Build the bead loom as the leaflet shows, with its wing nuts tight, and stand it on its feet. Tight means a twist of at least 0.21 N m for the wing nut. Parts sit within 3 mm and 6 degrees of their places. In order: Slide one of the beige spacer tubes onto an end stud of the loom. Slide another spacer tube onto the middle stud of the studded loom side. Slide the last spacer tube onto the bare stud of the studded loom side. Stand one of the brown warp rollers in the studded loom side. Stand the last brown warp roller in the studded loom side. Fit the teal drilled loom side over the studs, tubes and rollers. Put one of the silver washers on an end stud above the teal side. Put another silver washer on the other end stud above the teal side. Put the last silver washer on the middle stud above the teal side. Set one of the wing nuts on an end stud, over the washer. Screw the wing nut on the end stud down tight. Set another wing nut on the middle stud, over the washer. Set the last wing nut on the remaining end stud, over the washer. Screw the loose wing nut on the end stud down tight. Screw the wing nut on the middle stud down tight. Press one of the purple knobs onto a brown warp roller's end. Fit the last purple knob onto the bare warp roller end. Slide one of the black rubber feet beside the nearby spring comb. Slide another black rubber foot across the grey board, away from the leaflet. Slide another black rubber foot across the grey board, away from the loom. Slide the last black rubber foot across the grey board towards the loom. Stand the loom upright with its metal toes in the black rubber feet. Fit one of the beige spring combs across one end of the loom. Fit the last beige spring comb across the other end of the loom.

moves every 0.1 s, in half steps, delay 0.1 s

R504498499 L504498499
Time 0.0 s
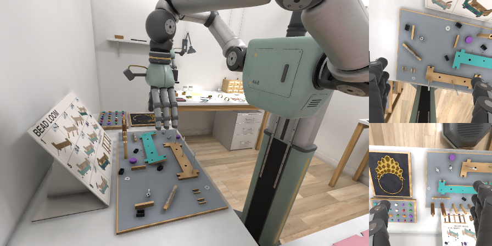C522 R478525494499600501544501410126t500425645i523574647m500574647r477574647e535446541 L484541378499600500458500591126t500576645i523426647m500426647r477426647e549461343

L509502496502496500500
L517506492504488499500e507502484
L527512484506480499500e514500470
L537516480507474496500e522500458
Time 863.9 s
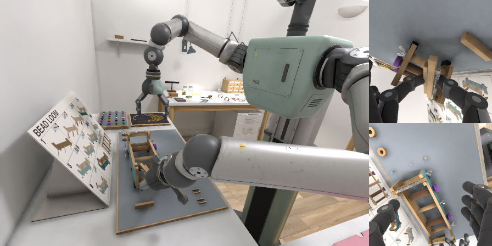C522 R470559436500600499600500503099t500441645i523558647m500558647r477558647e493464502 L482589368463567565432528432013t500517645i523409638m500486646r477409638e582531305

L498462511491472486500
L501462512491472486500
L501462512491472486500
L501466512491472486500
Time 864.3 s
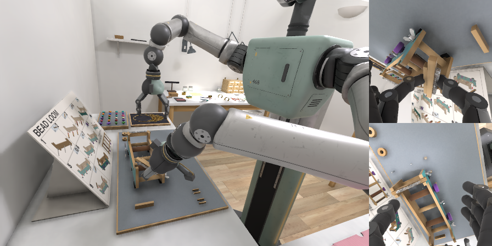C522 R470559436500600499600500503099t500441645i523558647m500558647r477558647e493464502 L481581370458576550454529416013t500517645i523409638m500486646r477409638e581528304

L498472517491472486500
L496480521490472484500
L497488525488470484500
L498496529488468484500e447478530
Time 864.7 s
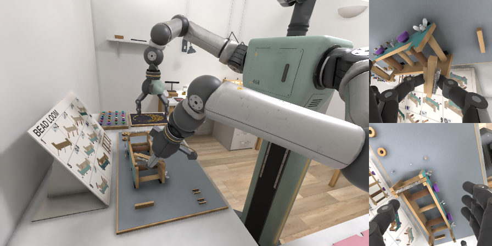C522 R470559436500600499600500503099t500441645i523558647m500558647r477558647e492464502 L480577373458583537474527408013t500517645i523409638m500486646r477409638e575525306

L496498529489470486500e445466530
L493496526489472486500e442456535
L495496524491470486500e443452539
L497496525491470486500e442448545
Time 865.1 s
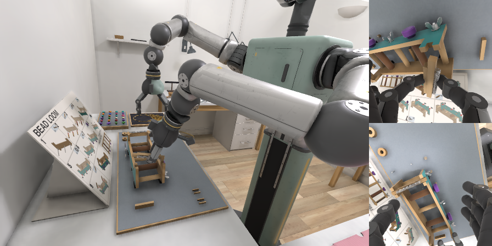C522 R470559436500600499600500503099t500441645i523558647m500558647r477558647e492464502 L479577379461590519501520402013t500517645i523409638m500486646r477409638e561515315

L495496526489470486500e442448552
L495498526489472486500e445450557
L497508523491474488500e453462557
L498520521492476490500e462468551
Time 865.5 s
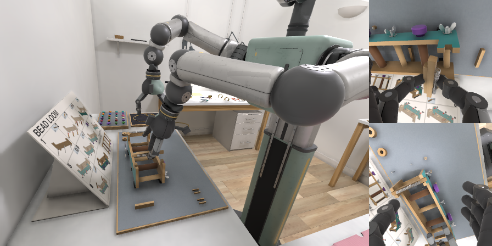C522 R470559436500600499600500503099t500441645i523558647m500558647r477558647e492464502 L478578384468595504523512403013t500517645i523409638m500486646r477409638e549505326

L501538514494482491500e471480543
L500542508496486493500e479488535
L501536504497490497500e485490526
L503530503498496498500e491490516
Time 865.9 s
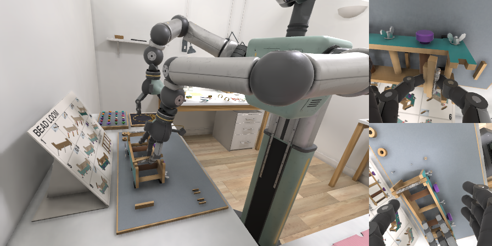C522 R470559436500600499600500503099t500441645i523558647m500558647r477558647e493464502 L477586386473596497535507406013t500517645i523409638m500486646r477409638e544501334

L504520501e494494511
L503506497e498492502
L504504499
hold
